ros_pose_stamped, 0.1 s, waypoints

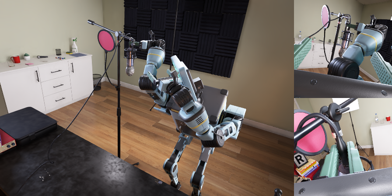R 187 -517 632, 36 -93 2, -93 -36 -5, 17. L 466 -123 560, -45 -86 26, -88 47 1, 110. Camera 1320 334 855, -78 -47 -41, -54 84 6
right_pose: {position: {x: 0.1871, y: -0.5169, z: 0.6322}, orientation: {x: 0.566, y: -0.410, z: 0.600, w: 0.389}}
right_gripper: {position: 0.0171}
left_pose: {position: {x: 0.4661, y: -0.1230, z: 0.5597}, orientation: {x: 0.317, y: -0.519, z: 0.408, w: 0.681}}
left_gripper: {position: 0.1100}

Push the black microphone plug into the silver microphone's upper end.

right_pose: {position: {x: 0.1867, y: -0.5170, z: 0.6288}, orientation: {x: 0.564, y: -0.411, z: 0.600, w: 0.391}}
right_gripper: {position: 0.0089}
left_pose: {position: {x: 0.4667, y: -0.1230, z: 0.5600}, orientation: {x: 0.319, y: -0.519, z: 0.408, w: 0.679}}
